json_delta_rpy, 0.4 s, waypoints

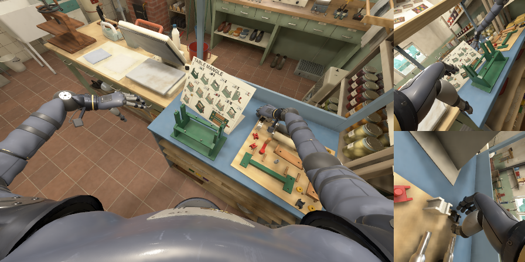R 675 -382 31, 28 -29 -91, 70 71 -1, 42, tips 15 18 124, 21 75 125, 4 76 125, -12 76 122, -27 78 109. L 499 308 251, 18 -40 -90, -38 82 -44, 96, tips 15 12 123, 21 -106 124, 4 -106 125, -13 -107 122, -28 -104 102. Base. Camera 119 4 747, 52 3 -85, 6 -100 0

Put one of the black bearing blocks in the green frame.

{"right": {"position": {"x": -0.8, "y": 0.0, "z": -5.1}, "rotation": {"roll": 0.0, "pitch": -0.1, "yaw": -0.7}, "thumb": {"thumb_x": -0.1, "thumb_y": -0.2, "thumb_z": 0.2}, "index": {"index_x": 0.0, "index_y": -0.1, "index_z": 0.3}, "middle": {"middle_x": -0.1, "middle_y": 0.8, "middle_z": 0.1}, "ring": {"ring_x": 0.0, "ring_y": -0.3, "ring_z": 0.0}, "little": {"little_x": 0.1, "little_y": -0.1, "little_z": 0.0}}, "left": {"position": {"x": -0.1, "y": 0.0, "z": 1.0}}}
